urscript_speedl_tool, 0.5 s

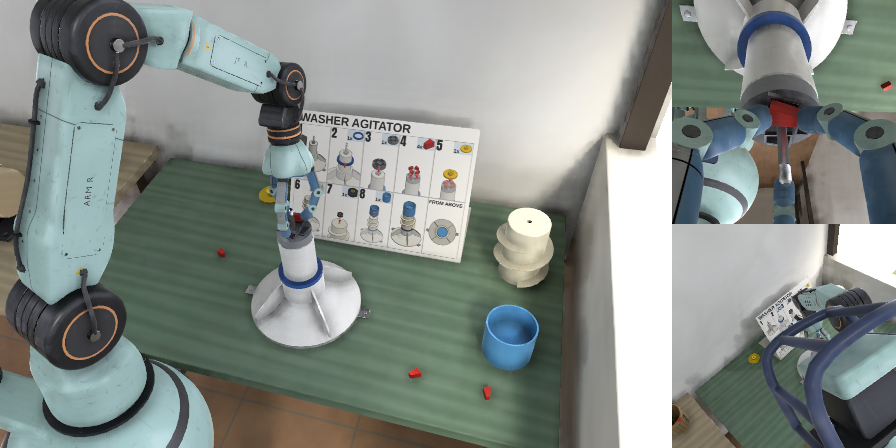R -128 728 790, 2 96 -28, 75 -20 -64, 47, tips 0 -18 147, 15 10 146, -52 30 147. Base. Camera 976, -5 69 72, 100 7 0

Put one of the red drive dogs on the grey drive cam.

speedl(in_tool([0.001, -0.002, 0.003, 0.11, 0.09, 0.00]), a=5)
rq_move(198)
set_thumb([0.000, -0.006, 0.002])
set_index([0.008, 0.008, 0.005])
set_middle([0.000, 0.000, 0.000])
set_base([0.000, 0.000, 0.000])
